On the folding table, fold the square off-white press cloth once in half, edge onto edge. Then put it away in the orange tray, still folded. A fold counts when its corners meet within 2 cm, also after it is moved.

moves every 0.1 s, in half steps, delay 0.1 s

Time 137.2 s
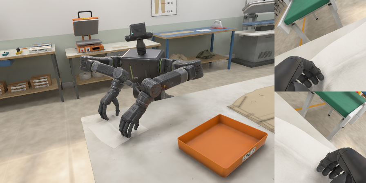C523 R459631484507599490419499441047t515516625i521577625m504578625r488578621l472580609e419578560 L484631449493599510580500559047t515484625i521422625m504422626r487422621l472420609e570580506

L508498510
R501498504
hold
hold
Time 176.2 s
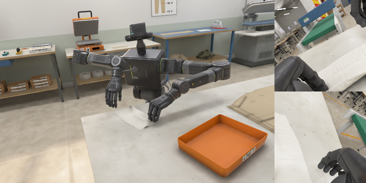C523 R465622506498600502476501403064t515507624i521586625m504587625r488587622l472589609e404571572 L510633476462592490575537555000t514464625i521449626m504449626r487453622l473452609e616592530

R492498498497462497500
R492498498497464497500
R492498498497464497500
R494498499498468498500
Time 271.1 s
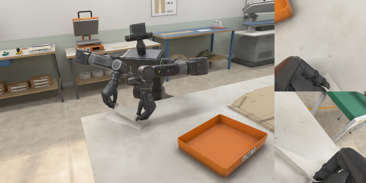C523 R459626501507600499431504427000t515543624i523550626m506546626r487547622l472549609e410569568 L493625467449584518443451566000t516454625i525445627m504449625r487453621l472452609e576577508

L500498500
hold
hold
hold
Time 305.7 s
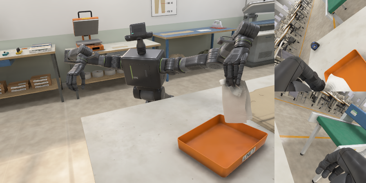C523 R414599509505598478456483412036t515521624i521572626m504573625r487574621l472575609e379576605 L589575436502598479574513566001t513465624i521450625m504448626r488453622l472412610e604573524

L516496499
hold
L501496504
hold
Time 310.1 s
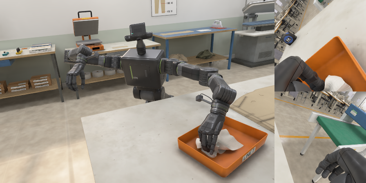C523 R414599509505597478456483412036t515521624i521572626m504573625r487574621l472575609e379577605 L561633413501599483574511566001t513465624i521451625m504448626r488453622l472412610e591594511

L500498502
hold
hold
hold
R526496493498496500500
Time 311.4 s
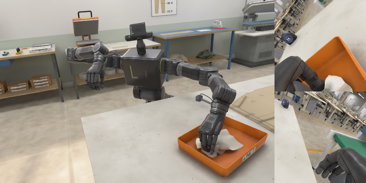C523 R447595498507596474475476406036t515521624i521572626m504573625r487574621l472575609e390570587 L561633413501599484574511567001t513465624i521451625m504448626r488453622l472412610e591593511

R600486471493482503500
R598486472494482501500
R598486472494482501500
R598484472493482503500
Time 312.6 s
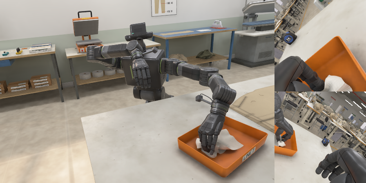C523 R508588479512594467513466407036t515521624i521572626m504573625r487574621l472575609e430564560 L560633413501599484574510567001t513465624i521451625m504448626r488453622l472412610e591593511

R535494491496492499500
R517496496
R506494501
hold
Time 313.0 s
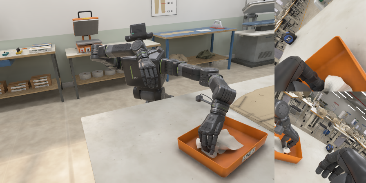C523 R515587477514593466517464408036t515521624i521572626m504573625r487574621l472575609e437563559 L561633413501599484574510567001t513465624i521451625m504448626r488453622l472412610e592594511

hold
L510496510502502500500
L520494519504504501500
L528494522506504499500
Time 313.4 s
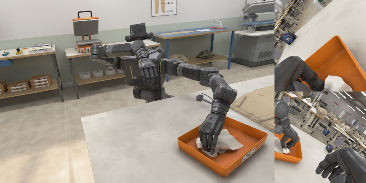C523 R515587477514593466517464408036t515521624i521572626m504573625r487574621l472575609e437563559 L563633414500599485574510566001t513465624i521451625m504448626r488453622l472412610e593594512

L526496522506502499500
L522498521506502501500
L519502518506502501500
L512502513
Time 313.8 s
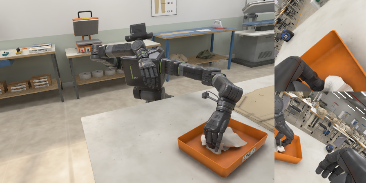C523 R515587477514593466517464408036t515521624i521572626m504573625r487574621l472575609e437563559 L567633418500599489575507565001t513465624i521451625m504448626r488453622l472412610e595594513

hold
hold
hold
L498500502500500498500t504474490i498514494m500507496r499497500
L496502501501500496500t503492497i500497500m500493499r497483503l500502500
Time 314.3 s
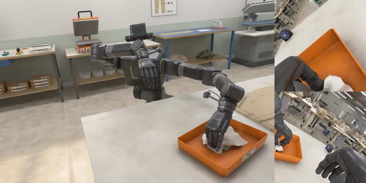C523 R515587477514593466516464408036t515521624i521572626m504573625r487574621l472575609e437563559 L568633418500599490576507565001t513465624i521451625m504448626r488453622l472412610e596594513

L494502501503500497500t501513500i499480501m500480500r498474501l500504500
L494500499503500497500t501521501i497473501m500476501r500474500l502508500
L495500497503500497500t501524501i499472499m500481499r501481498l501501499
L496502499t501517500i497478497m500490499r501495499
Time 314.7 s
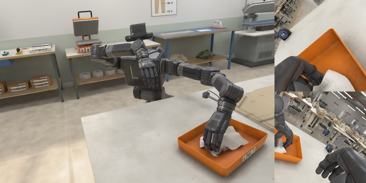C523 R515587477514593466517464408036t515521624i521572626m504573625r487574621l472575609e437563559 L568633418502600491576504565034t514477624i522431626m504426626r486427622l473420611e594594512

L496502499501500496500t501511499i498491498m500497499r501495499
L496502499501500496500t501508499i499500500r501497500l500500499
L496500499t501505500i501504501
L496500499t501500501i501501501r500501500
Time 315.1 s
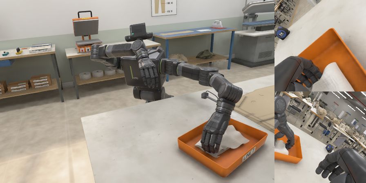C523 R515587477514593466517464408036t515521624i521572626m504573625r487574621l472575609e437563559 L567633417504600493576501565055t515490623i520419625m504421625r488420622l473418609e590593510

L496498499500500500500t501489501i500503501m500502500r500504500l500504500
L496500499t501480499i500507500m500504500
L494500499t501476497i500509499m500505499
L494500499t501485497i500508499m500505499r500504500l500504500
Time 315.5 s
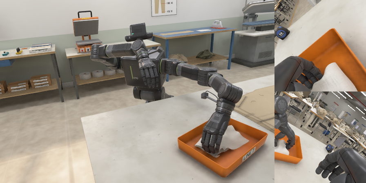C523 R515587477514593466517464408036t515521624i521572626m504573625r487574621l472575609e437563559 L567633416504600493576501565039t515477624i521424625m504423625r488424622l472422609e589593510

L494500499t500495500m500505500r500506500l500506500
L494498501t500503501r500506500l500506500
L494498501t500504502m500503501r500505500l500505500
L494498501t500504501i500500501m500502500r500504500l500504500
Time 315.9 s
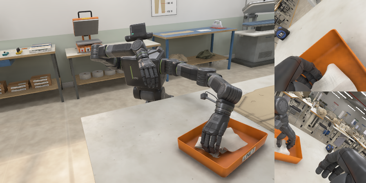C523 R515587477514593466517464408036t515521624i521572626m504573625r487574621l472575609e437563559 L565633415504600493576501565025t516469623i521430624m504429625r488430622l472428609e587593509

L496498501r500503500l500503500
Lt500503501m500501500r500503500l500503500
L498500502m500501500
hold
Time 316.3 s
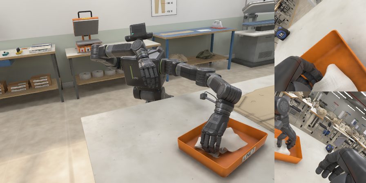C523 R515587477514593466517464408036t515521624i521572626m504573625r487574621l472575609e437563559 L565633415504600493576502565026t515472624i521431625m504431625r488434622l472432609e586593508

Lm500501500r500501500l500501500
L499500504
Li500492500m500492500r500492500l500492500
Li500487501m500490501r501490501l502492500
Li500487501m500488502r501488502l501489500
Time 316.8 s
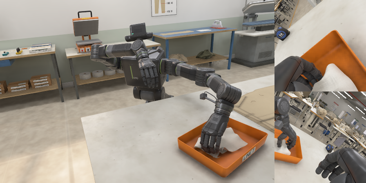C523 R515587477514593466517464408036t515521624i521572626m504573625r487574621l472575609e437563559 L565633415504600493576501565031t515473624i521426625m504427625r488431622l472429609e585593508

Li500489500m500488502r500488501l502490499
Li500491500m500487501r500488501l502491499
Li500493500m500488500r500487500l501493499
Lm500489499r500487500
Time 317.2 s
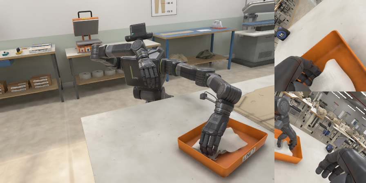C523 R515587477514593466517464408036t515521624i521572626m504573625r487574621l472575609e437563559 L565633415504600493576502565046t515473624i521412626m504412627r488416624l475417609e585593508

Li500496500m500490499r499488499l500497500
Lm500492499r499489498l500497500
Li500497500l500497500
Li500497500l499496499
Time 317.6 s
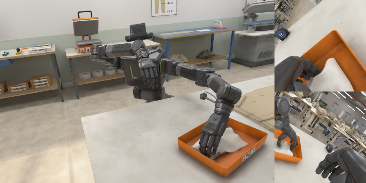C523 R515587477514593466517464408036t515521624i521572626m504573625r487574621l472575609e437563559 L565633415504600493576501565054t515473624i521408626m504400626r487400622l474412608e585593508

Ll499496499
Li500497500
Li500497500l500498500
L497496503i500497500l500498500
L496490501498500500500i500497500l500497499
L494482501494498501500i500497499l499495498
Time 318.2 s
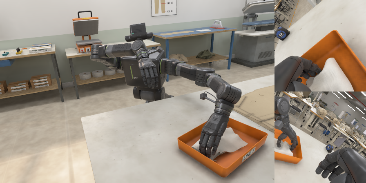C523 R515587477514593466517464408036t515521624i521572626m504573625r487574621l472575609e437563559 L565633415504600493576501565057t515473624i521402626m504399626r487398622l473406607e585593508

L492474500491496502500
L495464505489496504500i500499500l499496498
L497456505487496503500e528486514
L505446505485496503500
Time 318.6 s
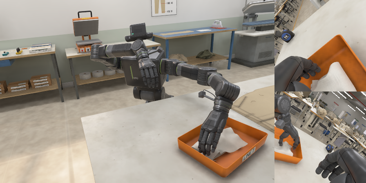C523 R515587477514593466517464408036t515521624i521572626m504573625r487574621l472575609e437563559 L564628414503599487574506567060t515474624i521398625m504399626r487398622l473403606e591591511

L511440504487496503500
L521438507489496502500i500499500
L525440507492496500500
L527448508496498501500i500498499
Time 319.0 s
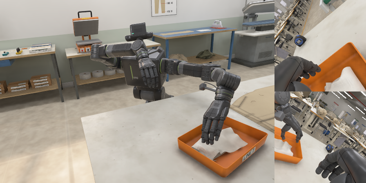C523 R515587477514593466517464408036t515521624i521572626m504573625r487574621l472575609e437563559 L566618414502598479572513568060t515474624i521399626m504399626r487398622l473404607e595588513

L523462507i500497499
L513480505
L503492505i500495499
Li500498499
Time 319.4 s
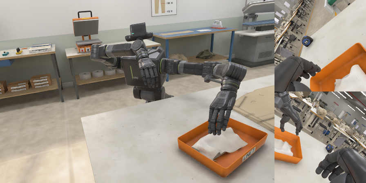C523 R515587477514593466517464408036t515521624i521572626m504573625r487574621l472575609e437563559 L571610415502597477572515568060t515474624i521397625m504399626r487398622l473404607e596585514

Li500501500
L503496505i500503501
L526490512497496505500
L551484519496492511500
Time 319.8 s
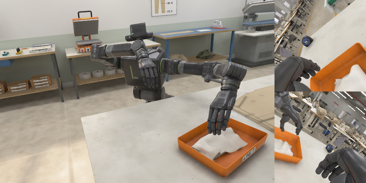C523 R515587477514593466517464408036t515521624i521572626m504573625r487574621l472575609e437563559 L572610415502597477572515568060t515474624i521398625m504399626r487398622l473404606e597586515

L576480527495488515500
L585478531494488517500
L593478532494486519500e552510542
L595482533491486521500e550510542
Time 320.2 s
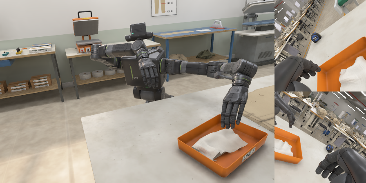C523 R515587477514593466517464408036t515521624i521572626m504573625r487574621l472575609e437562559 L585606419494596474565524572060t515474624i521399625m504399626r487398622l473404606e606588521

L597488533491486521500
L597496533491486521500
L595502533494488519500
L588504529494488519500
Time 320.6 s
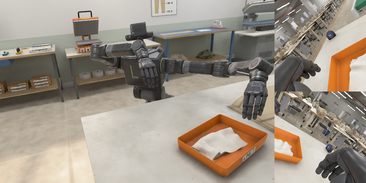C523 R515587477514593466517464408036t515521624i521572626m504573625r487574621l472575609e437562559 L605604425483593467552537577060t515474624i521399625m504399626r487398622l473404606e616591531

L574506526495490515500
L562506524495490513500
L547504518496492509500
L536500514496494507500
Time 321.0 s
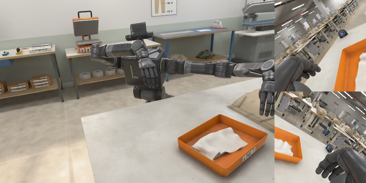C523 R515587477514593466517464408036t515521624i521572626m504573625r487574621l472575609e437562559 L621606430475589462542546579060t515474624i521399625m504399626r487398622l473403606e621594536

L518498510
hold
hold
hold
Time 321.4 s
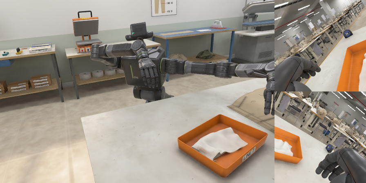C523 R515587477514593466517464408036t515521624i521572626m504573625r487574621l472575609e437562559 L626606431473587459538548579060t515474624i521399625m504399626r487398622l473403606e622594538

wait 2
Lt513494500i501494498m500496500
Lt538477493i503478490m500483498r499492498l498496498
Lt549458478i504468481m500464489r498483495l495490494
Lt536445462i505467475m501457479r496467484l492484489
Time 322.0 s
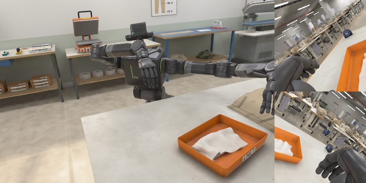C523 R515587477514593466517464408036t515521624i521572626m504573625r487574621l472575609e437562559 L626606431473587460538548579060t553453618i523378616m504380623r486390620l471400605e622594538

Lt502443456m501473485r496468481l490478483
Lt490463470m501487490r498483488l492482483
Lt492484486i500497496m500494495r499492492l495491491
Lt498500501i497507507m499503503r500498498
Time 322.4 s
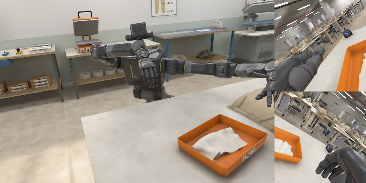C523 R515587477514593466517464408036t515521624i521572626m504573625r487574621l472575609e437562559 L626606431473587460538548579029t560400576i526360601m505351606r483361603l462381590e622594538

Lt498515510i491537523m499542520r500520513l499505504
Lt488529514i492569525m500590507r504573515l505540516
Lt476540507i496577513m502593468r507596479l514572497
Lt469541495i499550501m503558450r506572452l516569464
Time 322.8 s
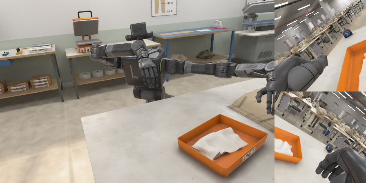C523 R515587477514593466517464408036t515521624i521572626m504573625r487574621l472575609e437562559 L626606431473587460538548579000t551419588i517412628m504421622r485411620l466407605e622594538

Li499521497m502518464r503527454l504538457
Li499505499l504508475
Lt494503498i500502499m500501496r500500493l503500494
L495498503500498498500t496503499i500502499l502499496
